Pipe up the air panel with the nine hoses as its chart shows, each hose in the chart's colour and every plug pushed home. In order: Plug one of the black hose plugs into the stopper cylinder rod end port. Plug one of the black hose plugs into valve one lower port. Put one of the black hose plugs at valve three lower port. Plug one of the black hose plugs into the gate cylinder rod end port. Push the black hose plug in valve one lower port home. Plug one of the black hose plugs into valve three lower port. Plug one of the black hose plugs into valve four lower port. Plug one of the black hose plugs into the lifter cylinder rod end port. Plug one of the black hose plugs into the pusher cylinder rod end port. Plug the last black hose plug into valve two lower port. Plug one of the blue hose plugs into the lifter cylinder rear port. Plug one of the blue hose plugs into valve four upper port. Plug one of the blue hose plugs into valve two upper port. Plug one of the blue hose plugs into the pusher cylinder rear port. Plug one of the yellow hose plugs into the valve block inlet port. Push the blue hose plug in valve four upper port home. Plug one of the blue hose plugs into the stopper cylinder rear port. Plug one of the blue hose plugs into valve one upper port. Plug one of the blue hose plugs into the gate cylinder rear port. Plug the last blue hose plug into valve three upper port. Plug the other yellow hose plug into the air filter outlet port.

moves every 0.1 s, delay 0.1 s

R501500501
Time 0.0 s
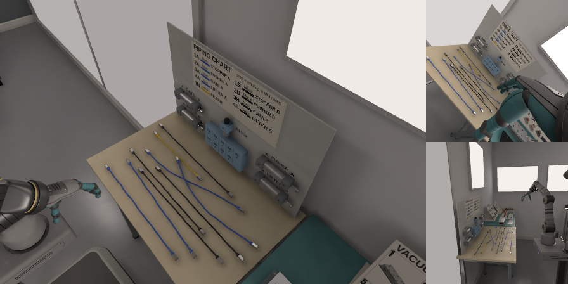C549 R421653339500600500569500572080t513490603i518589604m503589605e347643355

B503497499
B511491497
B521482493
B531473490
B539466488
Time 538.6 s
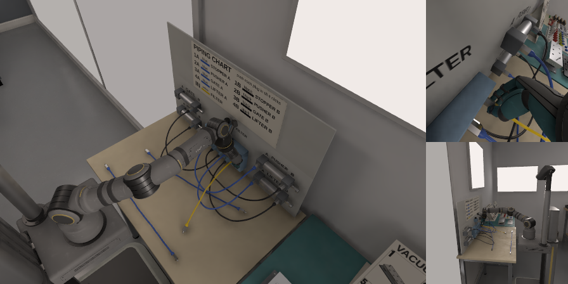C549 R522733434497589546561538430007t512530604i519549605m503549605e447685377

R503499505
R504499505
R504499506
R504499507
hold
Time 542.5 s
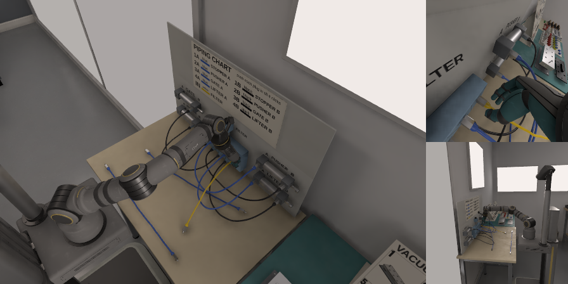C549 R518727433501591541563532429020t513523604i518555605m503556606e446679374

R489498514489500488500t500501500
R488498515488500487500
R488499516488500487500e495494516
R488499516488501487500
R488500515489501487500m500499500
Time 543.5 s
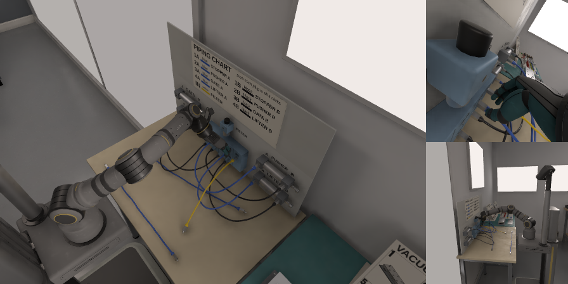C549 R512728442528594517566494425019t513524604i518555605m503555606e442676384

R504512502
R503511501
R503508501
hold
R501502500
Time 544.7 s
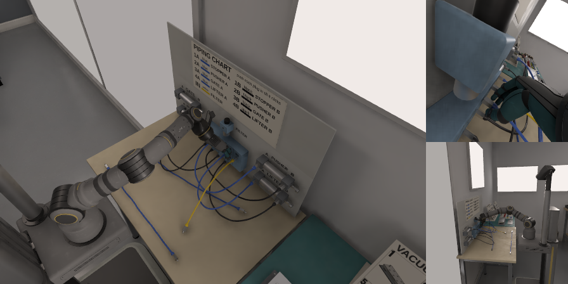C549 R513733443529594517566493425015t513525604i518553606m503552606e443678386

Rt500504500i500499500m500494500
Rt499500500i500498499m500498499
Rt501513495i499490496m500495497
Rt503526489i499482493m500491495
Rt504533482i498477489m501488494
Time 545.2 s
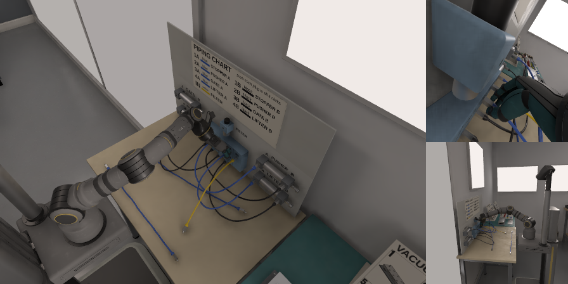C549 R513733443529594517566493425008t513529604i518551605m503548605e443678386

hold
R501500501t505531483m501488494
Ri497478489
Rt505531483m500487493
Ri497477489
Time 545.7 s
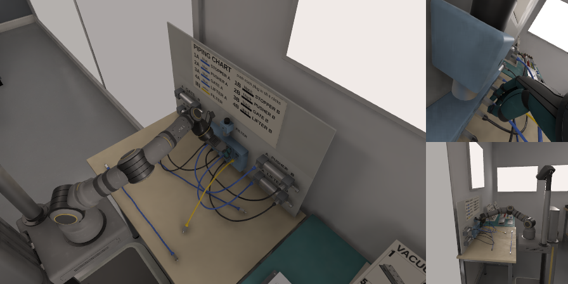C549 R513733443529594517566493425005t512531603i519550605m503548605e443678386

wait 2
R501501502
R502501503
R503501504
hold
R504501505
R504502506
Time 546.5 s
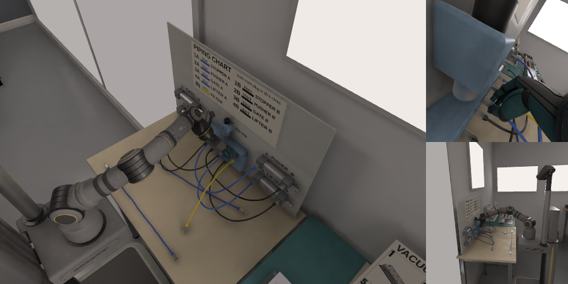C549 R513732443529594516566493425005t512531603i518549605m504548605e443678386

R505502507
R505502508
hold
hold
hold
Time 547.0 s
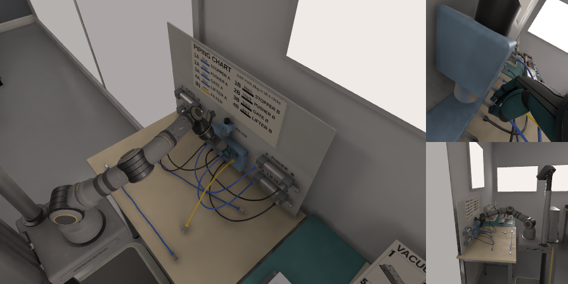C549 R513732443529594516565493425005t510531603i518549605m504549606e443679388

hold
R503503505
R502502504
R501502503
R500501502
R500501501
R500501501
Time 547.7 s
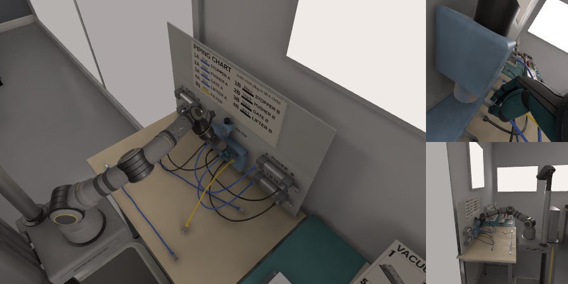C549 R513732443529594516565493425005t511531603i518549605m504549606e443678387

R500501501
R500501501t505532483m500486493
hold
hold
hold
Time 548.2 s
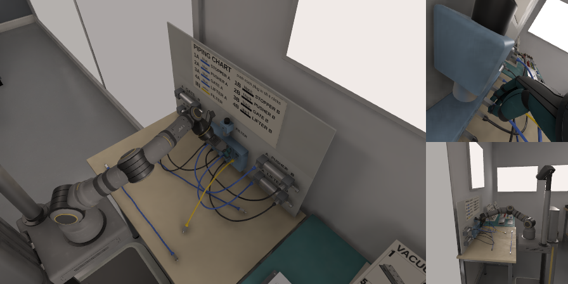C549 R513732443529594517566493425005t511531604i518549605m504549606e443678386

Rt505529485i498479490m500487494
Rt503516494i499489496m500495497
Rt502499500i499501500m500503499
Rt501493501i500505500m501506499
Rt501492501i499505500m501506500
Rt501493501i500504500m501505500
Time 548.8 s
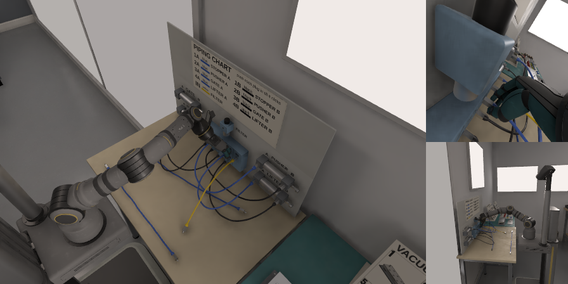C549 R513732443529594517566493425015t512526604i518554605m503553605e443678386

Rt500497500i499503500m500502500
Ri500501500
R500498499t500501500i500499500
R500497499
R499497499
hold
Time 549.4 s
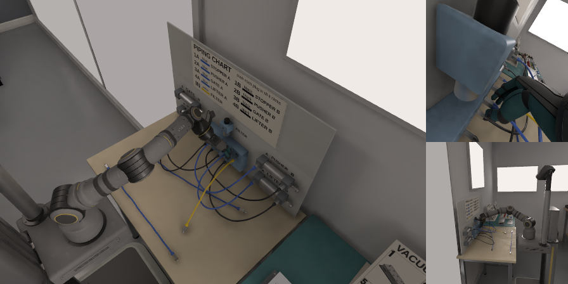C549 R513732443529594517566493425019t513523605i518555605m503556605e442678386

hold
hold
R500498499
R499497499
R498494498
R496491497e500497495
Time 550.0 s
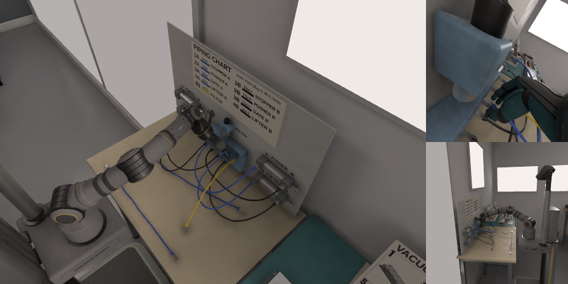C549 R513731443529594517566493425019t513524605i518555605m503556605e442677386

R495488496
R493486495
R490484495500499500500
R485483494499498501500
R477480492499497501500
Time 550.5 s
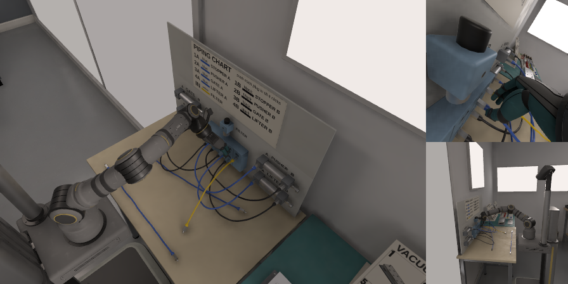C549 R511727441529594517566493425019t513524605i518555605m503556605e441674383

R470478490498495501500
R464476489498494501500e483473476
R460478490498492502500
R455482492497490503500
R450486496496487503500
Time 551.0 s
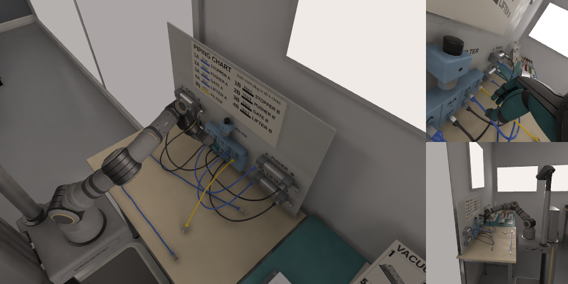C549 R497718438526595517572492431019t513524605i518555605m503556605e434662373

R445492501496484503500e477477481
R443498504495482504500
R441502507495480504500
R441504508494479505500e483488487
R439506509494478505500
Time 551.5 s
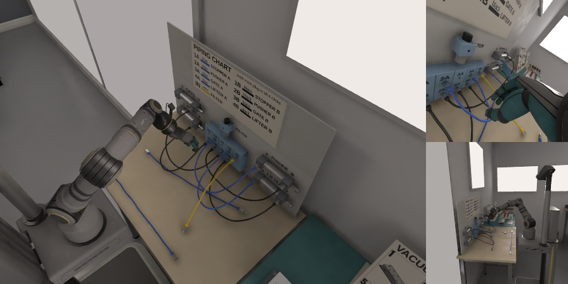C549 R477715438520597517585492448019t513524605i518555605m503556605e427655367

R439506510494478505500
R439506511494478505500e494496492
R441507511494478505500
R446510513495479505500
R452515516495480504500
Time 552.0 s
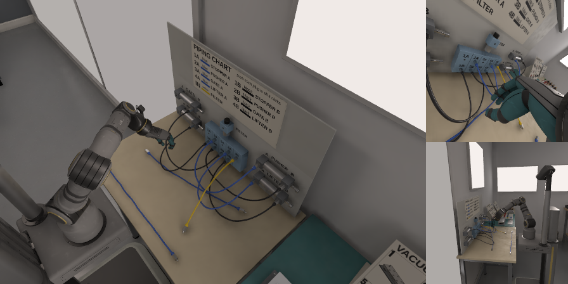C549 R452718442510599513597494476019t513524605i518555605m503556605e422652364

R459521521496481504500
R465527525496482504500
R471531528496483504500e507505531
R474534529496484503500
R475535529496484503500
